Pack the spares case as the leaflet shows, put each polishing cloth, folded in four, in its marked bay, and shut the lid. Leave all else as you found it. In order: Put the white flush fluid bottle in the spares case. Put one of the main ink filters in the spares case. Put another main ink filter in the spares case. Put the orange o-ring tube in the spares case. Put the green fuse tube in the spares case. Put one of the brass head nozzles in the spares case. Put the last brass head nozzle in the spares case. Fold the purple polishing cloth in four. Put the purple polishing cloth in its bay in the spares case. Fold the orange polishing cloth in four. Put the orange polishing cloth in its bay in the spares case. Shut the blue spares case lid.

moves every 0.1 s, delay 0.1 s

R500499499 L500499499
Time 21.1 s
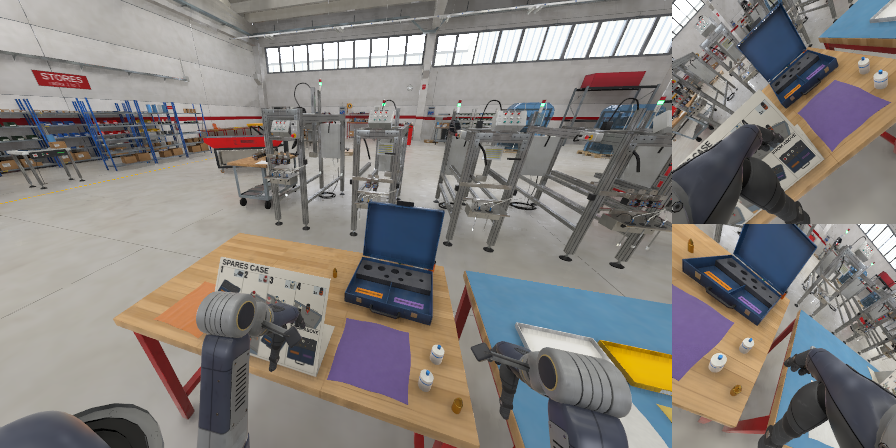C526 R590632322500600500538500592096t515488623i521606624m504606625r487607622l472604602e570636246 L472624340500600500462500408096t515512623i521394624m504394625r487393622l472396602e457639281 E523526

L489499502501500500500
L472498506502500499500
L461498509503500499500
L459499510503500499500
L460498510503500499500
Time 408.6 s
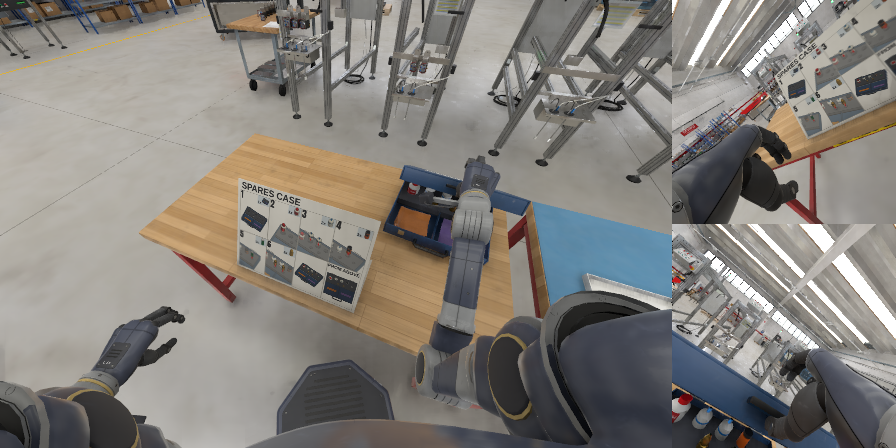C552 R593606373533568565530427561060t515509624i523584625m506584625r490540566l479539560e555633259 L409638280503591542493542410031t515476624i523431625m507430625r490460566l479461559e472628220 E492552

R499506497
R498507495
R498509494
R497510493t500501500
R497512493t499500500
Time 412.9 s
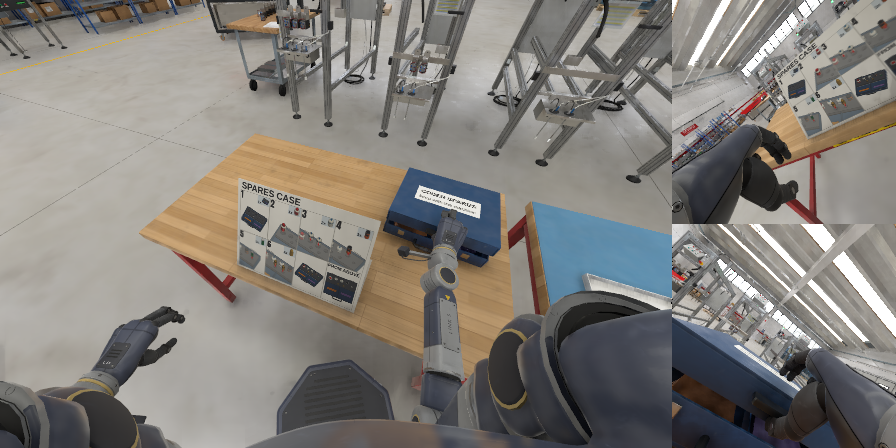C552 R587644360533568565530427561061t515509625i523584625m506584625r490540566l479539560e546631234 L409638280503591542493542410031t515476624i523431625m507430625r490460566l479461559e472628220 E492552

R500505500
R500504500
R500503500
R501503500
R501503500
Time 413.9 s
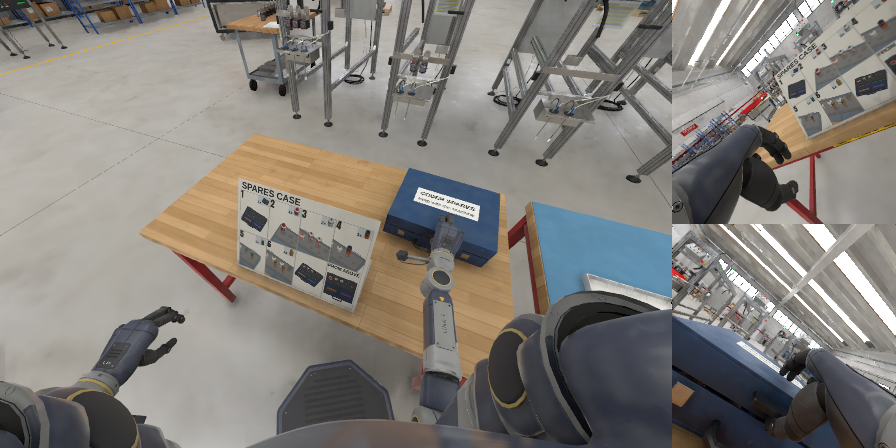C552 R587649359533568565530427561061t515508624i523584625m506584625r490540566l479539560e546631234 L409638280503591542493542410031t515476624i523431625m507430625r490460566l479461559e472628220 E492552

R500501501
R500501501t500505500
hold
hold
R499499498t501505500
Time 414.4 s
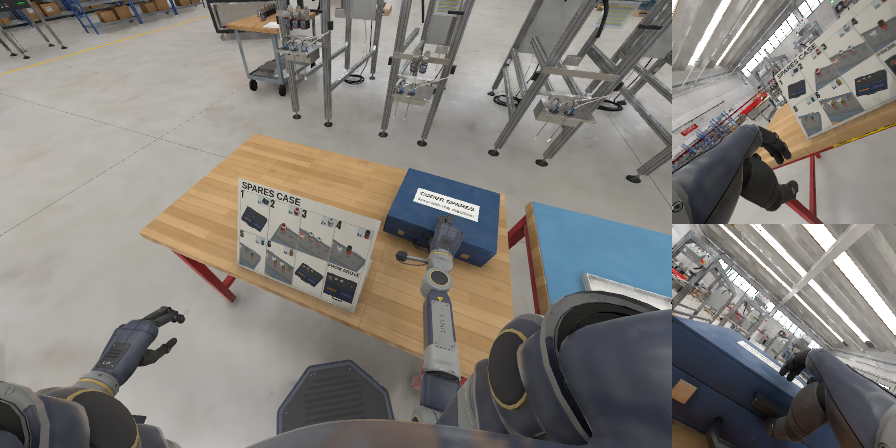C552 R587650360533568565530427561061t515509624i523584625m506584625r490540566l479539560e546631234 L409638280503591542493542410031t515476624i523431625m507430625r490460566l479461559e472628220 E492552

R498499495
R496499491
R494498487
R493497482
R493497480499500500500t500498500e489493482
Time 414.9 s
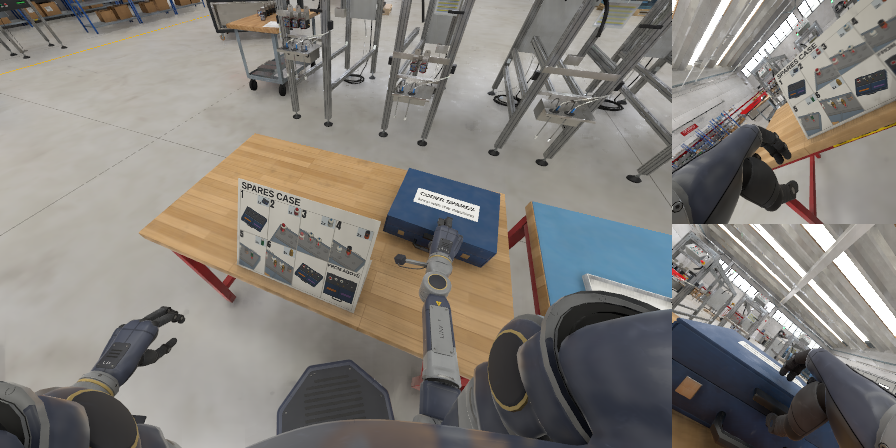C552 R585650356533568565530427561056t516513624i523584625m506584625r490540566l479539560e545630230 L409638280503591542493542410031t515476624i523431625m507430625r490460566l479461559e472628220 E492552

R495494480498500501500t499496500
R497491482496500502500e486493487
R497490483495500502500e498494485
R499488482494501503500t500499500e514495482
R501486480493500504500
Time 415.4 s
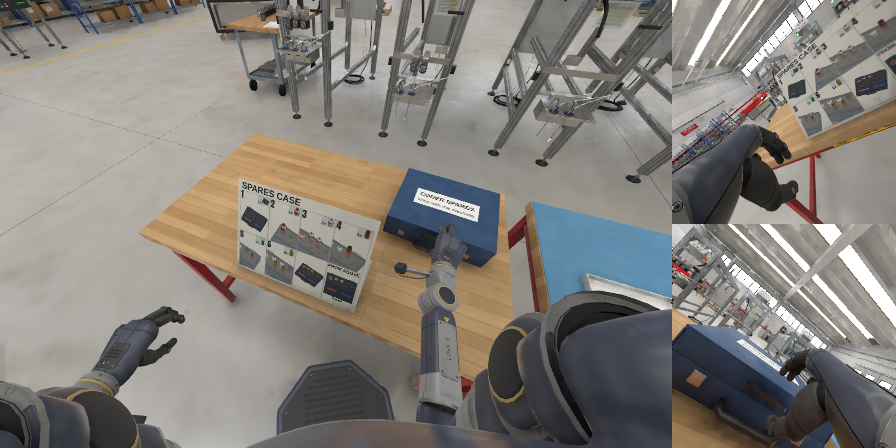C552 R582646346532572562532431565060t515510624i523584625m506584625r490540566l479539560e540627221 L409638280503591542493542410031t515476624i523431625m507430625r490460566l479461559e472628220 E492552

R502485480492500504500
R504484480490500505500
R504483480490500505500
R503485484491500504500
R502489488493500503500
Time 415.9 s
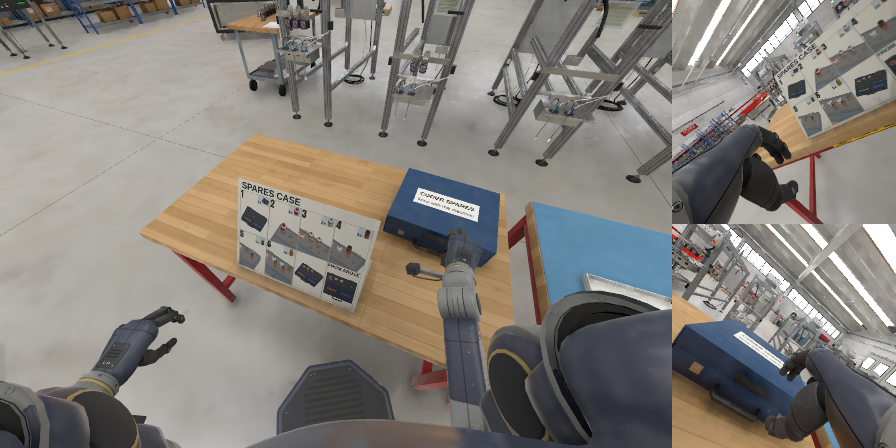C552 R583638335525583549537445575060t515509624i523584625m506584625r490540566l479539560e551624213 L409638280503591542493542410031t515476624i523431625m507430625r490460566l479461559e472628220 E492552

R501493494496500502500
hold
hold
hold
hold
hold
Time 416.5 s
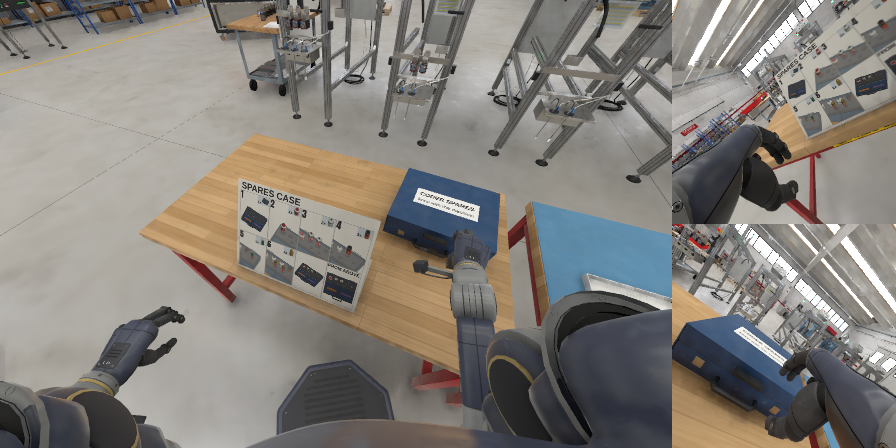C552 R584635331523587543539451578060t515509624i523584625m506584625r490540566l479539560e553624213 L409638280503591542493542410031t515476624i523431625m507430625r490460566l479461559e472628220 E492552

R501501500
hold
hold
hold
hold
hold
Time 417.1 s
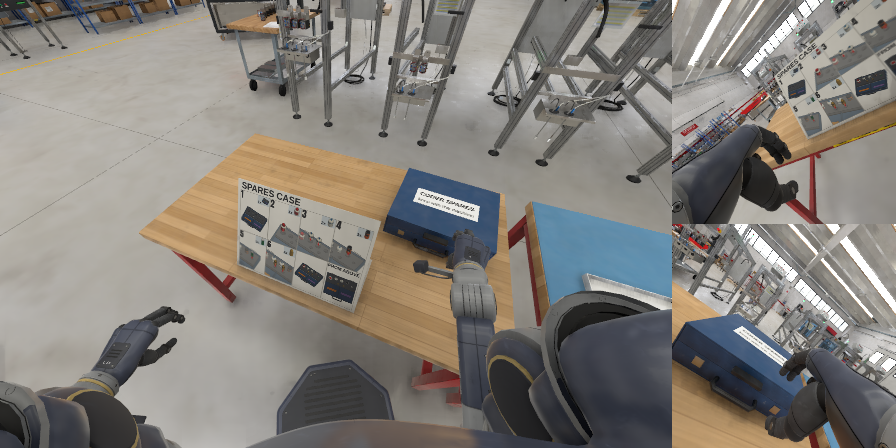C552 R584636331523587543539451578060t515509624i523584625m506584625r490540566l479539560e553624214 L409638280503591542493542410031t515476624i523431625m507430625r490460566l479461559e472628220 E492552

hold
hold
hold
hold
hold
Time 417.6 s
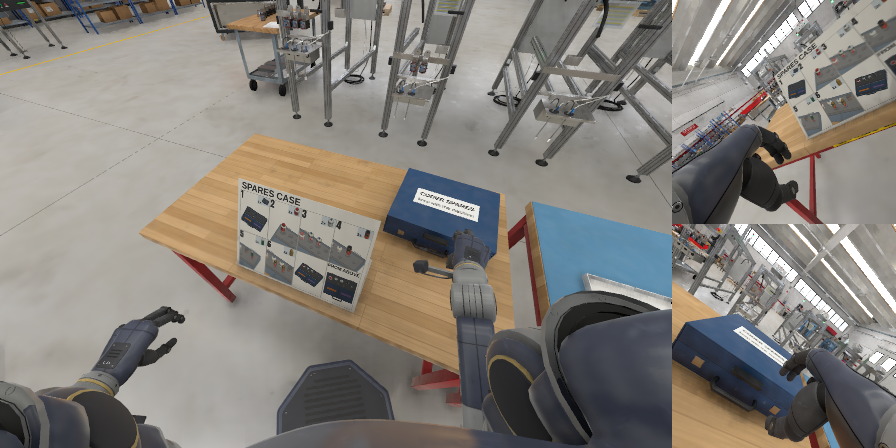C552 R584636331523587543539451578060t515509624i523584625m506584625r490540566l479539560e553624214 L409638280503591542493542410031t515476624i523431625m507430625r490460566l479461559e472628220 E492552

done
